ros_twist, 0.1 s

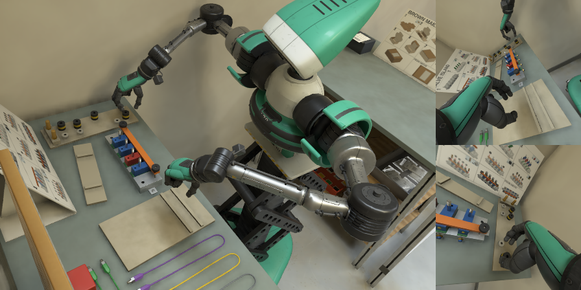R 431 -365 948, 0 1 -100, 96 -27 0, 34, tips 15 22 124, 24 71 125, 6 71 125, -10 40 66, -21 39 60. L 445 92 1013, 1 -1 -100, -28 96 -1, 34, tips 15 -23 124, 23 -71 125, 6 -71 125, -10 -40 66, -21 -39 60. Base. Camera 800 638 1801, -46 -57 -68, -85 50 16

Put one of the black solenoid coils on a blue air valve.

right_twist: {linear: {x: -0.013, y: -0.108, z: -0.075}, angular: {x: 0.00, y: 0.00, z: 0.00}}
right_gripper: {position: 0.034}
right_thumb: {thumb_x: 0.000, thumb_y: 0.000, thumb_z: 0.000}
right_index: {index_x: 0.000, index_y: 0.000, index_z: 0.000}
right_middle: {middle_x: 0.000, middle_y: 0.000, middle_z: 0.000}
right_ring: {ring_x: 0.000, ring_y: 0.000, ring_z: 0.000}
right_little: {little_x: 0.000, little_y: 0.000, little_z: 0.000}
left_twist: {linear: {x: 0.000, y: 0.000, z: 0.000}, angular: {x: 0.00, y: 0.00, z: 0.00}}
left_gripper: {position: 0.034}
left_thumb: {thumb_x: 0.000, thumb_y: 0.000, thumb_z: 0.000}
left_index: {index_x: 0.000, index_y: 0.000, index_z: 0.000}
left_middle: {middle_x: 0.000, middle_y: 0.000, middle_z: 0.000}
left_ring: {ring_x: 0.000, ring_y: 0.000, ring_z: 0.000}
left_little: {little_x: 0.000, little_y: 0.000, little_z: 0.000}
cmd_vel: {linear: {x: 0.000, y: 0.000}, angular: {z: 0.00}}
